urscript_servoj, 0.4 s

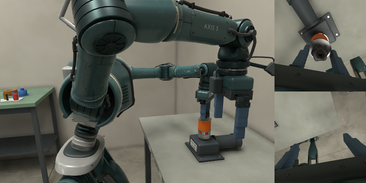R joints -23 131 32 105 127 -83 33, 409 -309 323, 0 0 -100, 0 -100 0, 110. L joints 85 26 -78 90 -93 99 29, 484 88 186, -1 -1 -100, -56 -83 2, 51. Torso joints 392. Base. Camera 203 -765 523, -3 97 -25, 100 2 -3
servoj([-0.4033, 2.2826, 0.5648, 1.8351, 2.2083, -1.4532, 0.5689]) # right
rq_move(0) # right
servoj([1.4855, 0.4537, -1.3685, 1.5760, -1.6297, 1.7288, 0.5135]) # left
rq_move(136) # left
set_torso([0.392])
set_base([0.000, 0.000, 0.0000])

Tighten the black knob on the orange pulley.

rq_move(164) # left
set_base([0.000, 0.000, -0.0001])
